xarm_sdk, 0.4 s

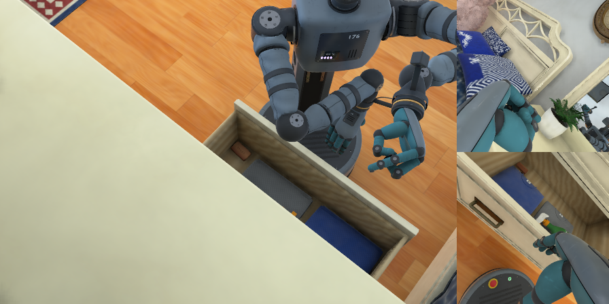R 250 47 259, -21 15 -97, 74 -62 -26, 96, tips 15 -12 123, 21 106 124, 4 107 126, -13 107 122, -28 104 102. L 553 -49 741, 49 -87 -8, -87 -48 -12, 0, tips 21 -44 80, 18 -47 124, 6 -43 74, -10 -40 66, -22 -38 60. Camera 881 -297 1555, -42 -1 -91, 7 100 -5
right.set_servo_cartesian([249.6, 46.5, 259.0, -165.2, 1.2, 50.2])
right.set_gripper_position(850)
right.move_thumb(15.3, -12.4, 123.0)
right.move_index(21.2, 105.8, 124.2)
right.move_middle(4.1, 106.8, 125.6)
right.move_ring(-12.8, 106.8, 121.8)
right.move_little(-27.7, 104.1, 102.3)
left.set_servo_cartesian([552.9, -49.2, 741.1, -124.0, -81.4, -116.6])
left.set_gripper_position(0)
left.move_thumb(21.2, -44.2, 80.1)
left.move_index(17.6, -47.2, 124.4)
left.move_middle(6.0, -43.3, 74.1)
left.move_ring(-10.0, -40.2, 66.4)
left.move_little(-22.1, -38.3, 60.2)

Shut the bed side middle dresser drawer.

right.set_servo_cartesian([251.9, 67.9, 198.3, -162.4, 0.1, 47.0])
right.move_thumb(15.3, -12.5, 123.2)
right.move_index(21.2, 105.8, 124.3)
right.move_middle(3.3, 106.9, 125.5)
right.move_little(-27.7, 104.2, 102.4)
left.set_servo_cartesian([553.2, -49.4, 741.0, -124.2, -81.3, -116.4])
left.move_thumb(21.2, -44.4, 80.1)
left.move_index(17.2, -48.5, 124.4)
left.move_middle(6.0, -43.1, 73.9)
left.move_ring(-10.0, -40.2, 66.9)
left.move_little(-21.9, -38.7, 60.6)
